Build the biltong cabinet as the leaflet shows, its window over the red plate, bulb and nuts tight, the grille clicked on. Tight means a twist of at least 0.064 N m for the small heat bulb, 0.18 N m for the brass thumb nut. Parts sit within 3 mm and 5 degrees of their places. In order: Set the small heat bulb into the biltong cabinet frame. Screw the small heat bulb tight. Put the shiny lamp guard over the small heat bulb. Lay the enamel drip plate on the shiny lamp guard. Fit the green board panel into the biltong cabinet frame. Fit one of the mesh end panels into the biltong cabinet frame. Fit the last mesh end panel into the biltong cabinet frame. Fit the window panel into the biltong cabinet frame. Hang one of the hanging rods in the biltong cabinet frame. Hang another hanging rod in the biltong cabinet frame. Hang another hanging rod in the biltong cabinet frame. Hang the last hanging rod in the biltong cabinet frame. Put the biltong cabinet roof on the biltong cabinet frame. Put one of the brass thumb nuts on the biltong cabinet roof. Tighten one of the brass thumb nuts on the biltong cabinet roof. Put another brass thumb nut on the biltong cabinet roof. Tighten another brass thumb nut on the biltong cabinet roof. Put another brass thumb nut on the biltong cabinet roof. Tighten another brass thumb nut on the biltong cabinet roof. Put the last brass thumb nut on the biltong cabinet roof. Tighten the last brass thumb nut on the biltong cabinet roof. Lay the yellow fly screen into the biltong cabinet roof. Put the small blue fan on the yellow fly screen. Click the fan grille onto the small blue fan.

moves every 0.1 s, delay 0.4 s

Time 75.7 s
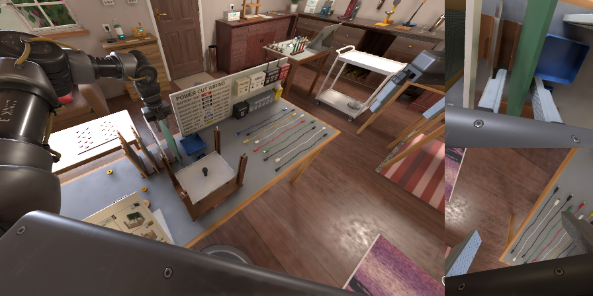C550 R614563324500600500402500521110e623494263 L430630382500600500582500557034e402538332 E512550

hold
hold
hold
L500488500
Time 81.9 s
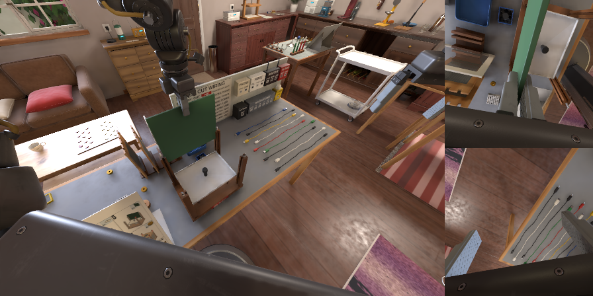C550 R614563324500600500402500521110e623494263 L471583348500600500559500419005e419494316 E512550

L500541500e499534521
L501541500
L500538500
L500533500
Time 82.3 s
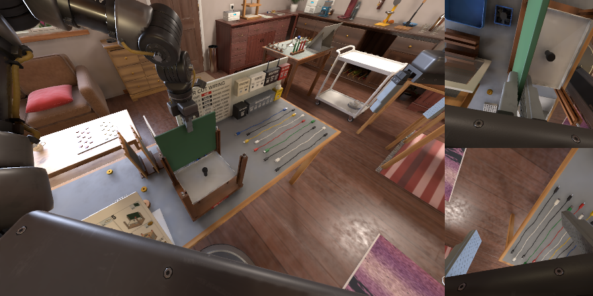C550 R614563324500600500402500521110e623494263 L471601348500600500559500419005e419504323 E512550

L500523499
L500514499
L499508500
L499506500
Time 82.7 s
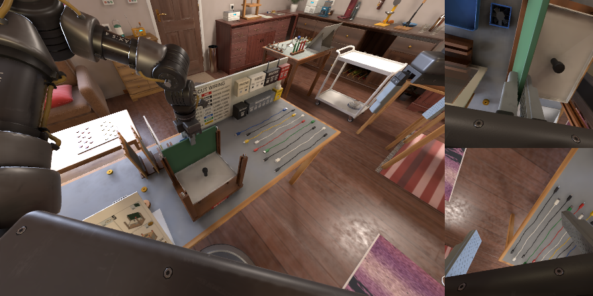C550 R614563324500600500402500521110e623494263 L471619348500600499559500419005e419518331 E512550

L500503499
L500501499
hold
hold
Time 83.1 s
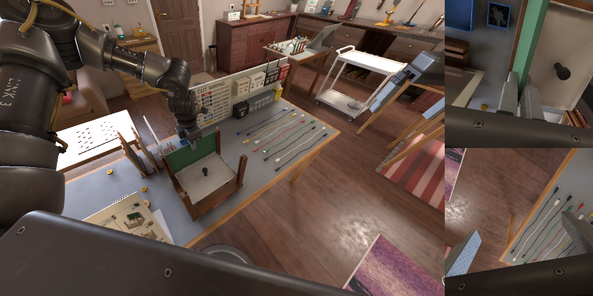C550 R614563324500600500402500521110e623494263 L471625348500600500559500419005e420523333 E512550

L500499500
hold
hold
hold
L500500500500500500520
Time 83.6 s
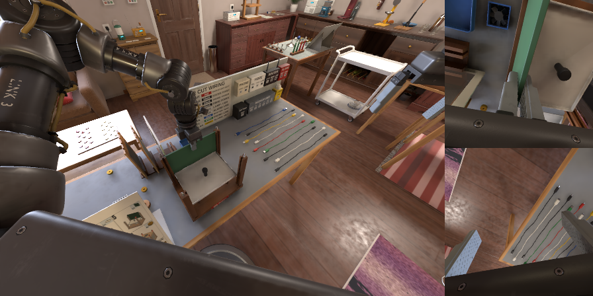C550 R614563324500600500402500521110e623494263 L471625348500600500559500419005e420524334 E512550

hold
hold
hold
hold
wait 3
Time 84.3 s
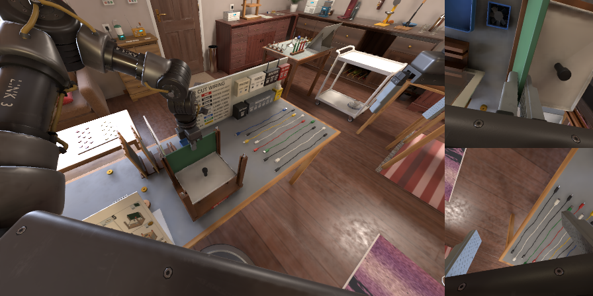C550 R614563324500600500402500521110e623494263 L471625348500600500559500419005e420524334 E512550

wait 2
L499490499
L499480499
L499473499
L498474500
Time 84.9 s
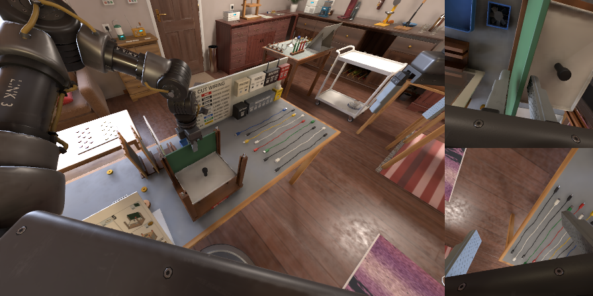C550 R614563324500600500402500521110e623494263 L471625348500600500559500419025e420524334 E512550

L490480502500498500500
L479489505500493501500
L468494508500485501500
L464495509500477500508e471499490
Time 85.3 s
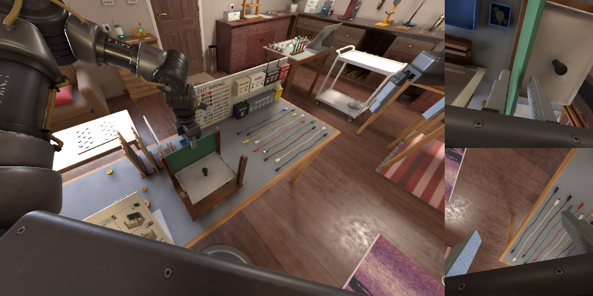C550 R614563324500600500402500521110e623494263 L470618348500600500559500419025e418519332 E512550

L462495509500473500500e470499488
L462495509500472500500
L463497508500473500500
L464498509500472500500
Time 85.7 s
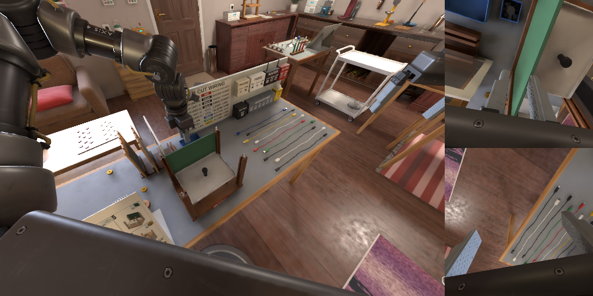C550 R614563324500600500402500521110e623494263 L462612350499600500567500426025e411516328 E512550

L466499509500472501500
L466500509500471501500
L466501509500472500500
L466503509500472500500
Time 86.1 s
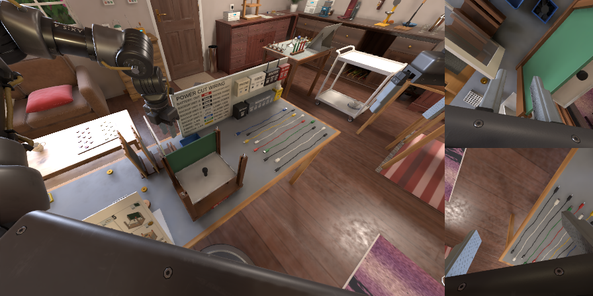C550 R614563324500600500402500521110e623494263 L447610354500600500591500458033e398517323 E512550

L465504509500472501500e483506491
L465505509500472501500e485506492
L466504509501473500500e485506491
L466505508500475500500e486509492
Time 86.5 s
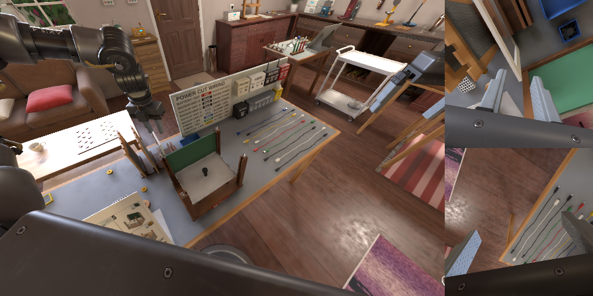C550 R614563324500600500402500521110e623494263 L432610358500600499600500497033e389521319 E512550

L468506507500480501500
L472508506500486501500
L481511504501493501500
L491513502
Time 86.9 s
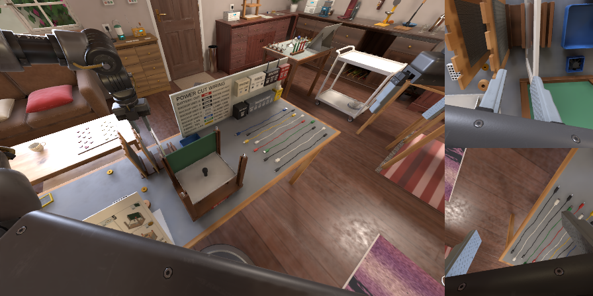C550 R614563324500600500402500521110e623494263 L418613361500600500593500538033e382524316 E512550

L497509500500500500500
L500503500
hold
hold
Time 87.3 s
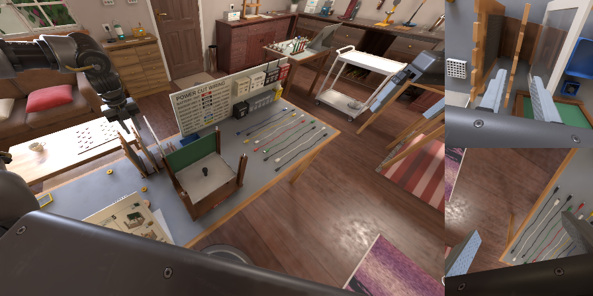C550 R614563324500600500402500521110e623494263 L406616364500600500582500557033e378528314 E512550

L499507501
L499515501
L500523500e497517504
L501525499
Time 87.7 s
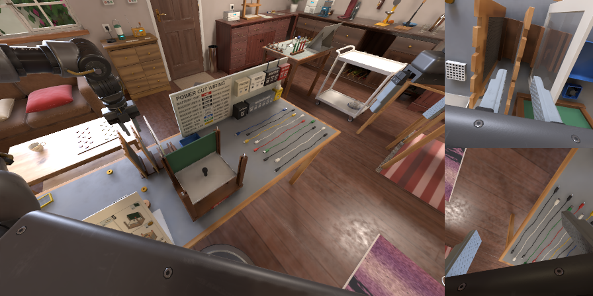C550 R614563324500600500402500521110e623494263 L406618364500600499582500557033e377529314 E512550

L501522499
L501515500
L501507500
hold
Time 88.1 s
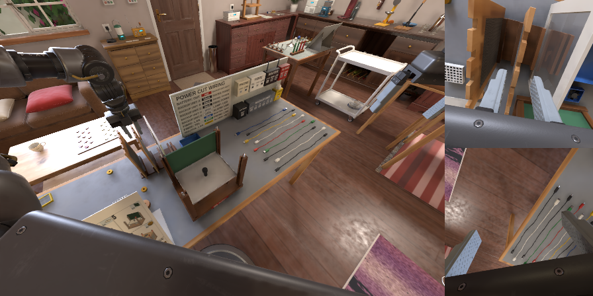C550 R614563324500600500402500521110e623494263 L406624364500600500582500557033e377533315 E512550

L500500500
L500500500500500500466
hold
hold
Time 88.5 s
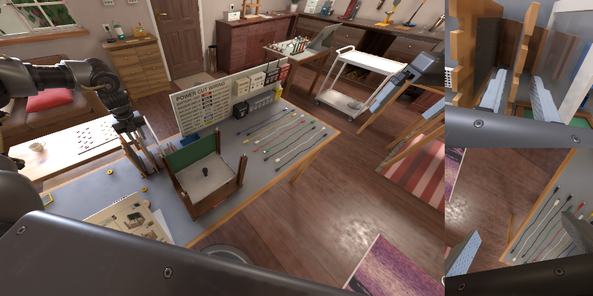C550 R614564324500600500402500521110e623494263 L406631364500600499582500557033e377537316 E512550

hold
hold
hold
hold
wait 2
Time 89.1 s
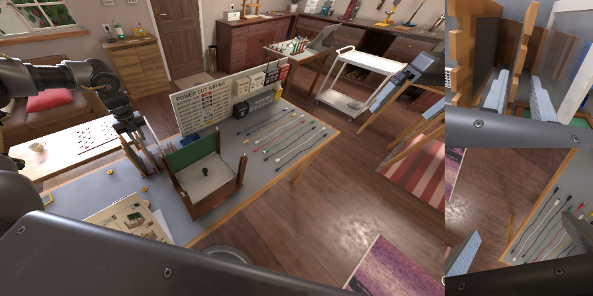C550 R614563324500600500402500521110e623494263 L406631364500600500582500557021e377537317 E512550

hold
L499488500
L499476500
L500463500
L502454498
L508446494
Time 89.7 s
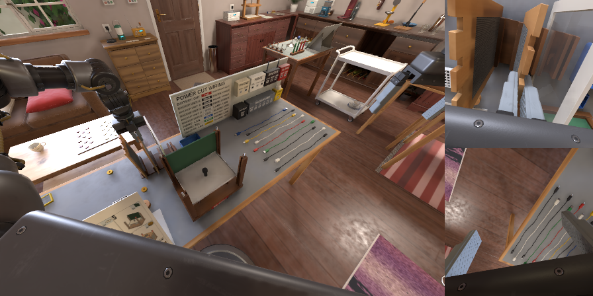C550 R614563324500600500402500521110e623494263 L406631364500600500582500557005e377537317 E512550

L514444489e506465489
L519441487e512455487
L521440487e516452486
L527442487e521452487
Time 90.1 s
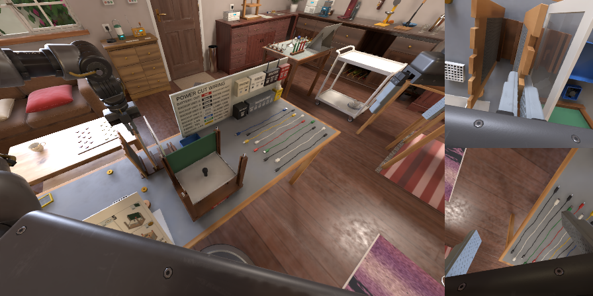C550 R614563324500600500402500521110e623494263 L406617364500600500582500557005e377531314 E512550

L532445488e525456489
L534449489e530458488
L536451491e532461488
L539454492e534466491
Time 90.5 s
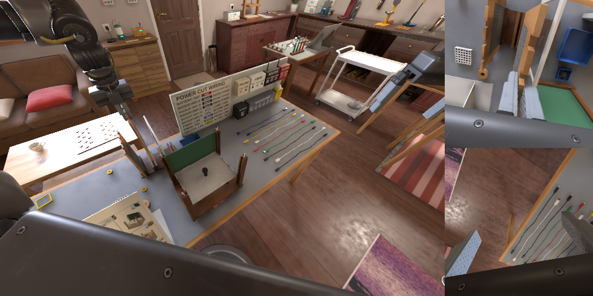C550 R614563324500600500402500521110e623494263 L413593360500600500582500557005e380514309 E512550

L544457493e539466491
L550463494499500499500e544470494
L556467496499499499500
L561474498
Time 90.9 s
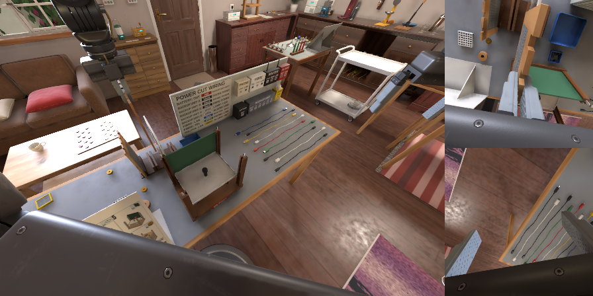C550 R614563324500600500402500521110e623494263 L426571355500600500582500557005e392496304 E512550

L564481499499500499500e552485502
L564490499499500499500e550490502
L563497498499499499500e546497506
L562505498e543505512
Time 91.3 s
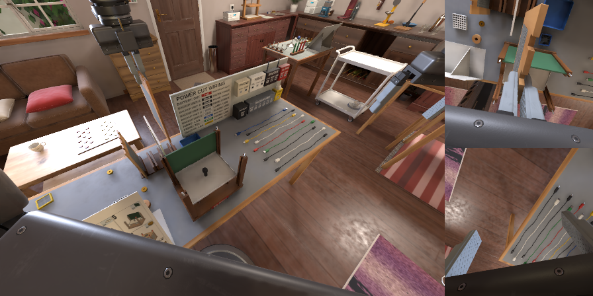C550 R614563324500600500402500521110e623494263 L447555352500600499582500557005e409484302 E512550

L559512500e541510514
L556519500499500499500e539514515
L553522499e536516514
L546521497500500499500e530515512
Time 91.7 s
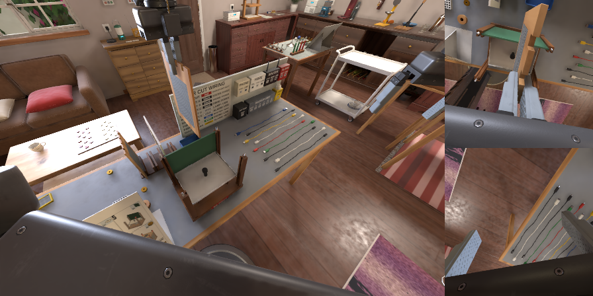C550 R614563324500600500402500521110e623494263 L474550352501600497581501558005e431480303 E512550

L535518496e522513509
L520516497e511510508
L507514499
L500508500
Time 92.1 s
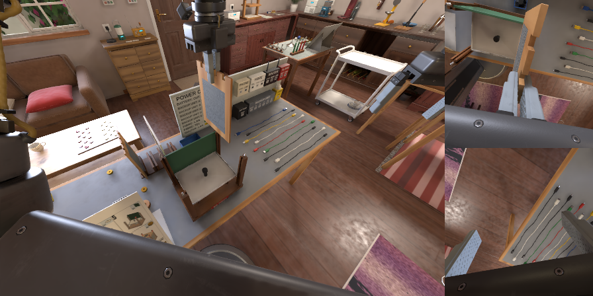C550 R614563324500600500402500521110e623494263 L495555351502600496581501558005e448486309 E512550

L499503500
hold
hold
hold
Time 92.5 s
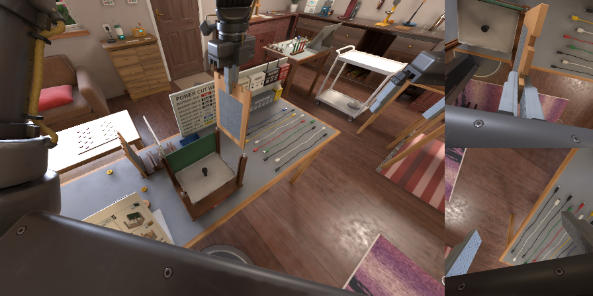C550 R614563324500600500402500521110e622494263 L508564350502600497581500558005e454490312 E512550

hold
hold
hold
hold
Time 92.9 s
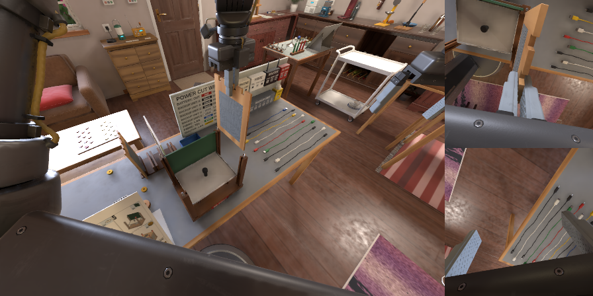C550 R614563324500600500402500521110e623494263 L508564350502600496581500558005e454490313 E512550

L499500498
L498502498
L498503498
L499505499
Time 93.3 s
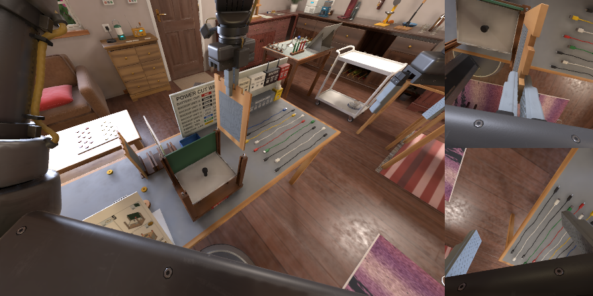C550 R614563324500600500402500521110e623494263 L508564350502600496581500558005e454490313 E512550

L500509500
L500512500
L500511499
L500508500500500499500
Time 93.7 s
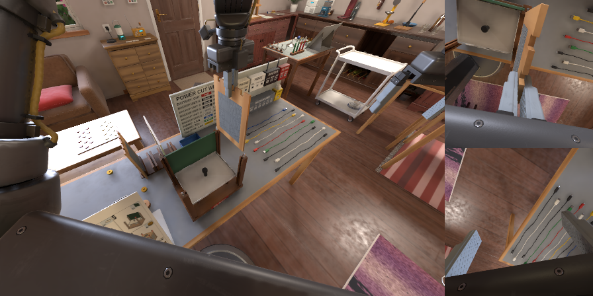C550 R614563324500600500402500521110e623494263 L507565349502600496581500558005e453490313 E512550

L499505501
L498503501
L499503500
L501504499501500501500
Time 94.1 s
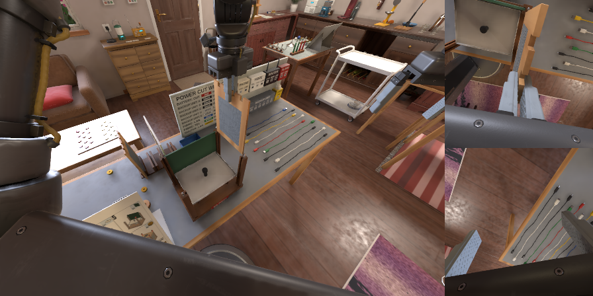C550 R614563324500600500402500521110e623494263 L507569349502600497581500558005e452493315 E512550

L503504497502500502500
L504504495503500503500
L503502496503500502500
hold
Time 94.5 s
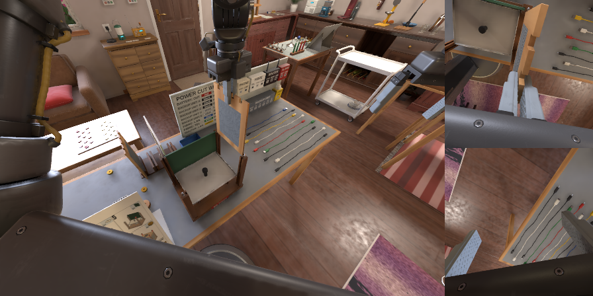C550 R614563324500600500402500521110e623494263 L507571350503600496581499558005e451494317 E512550

hold
hold
hold
L500510500
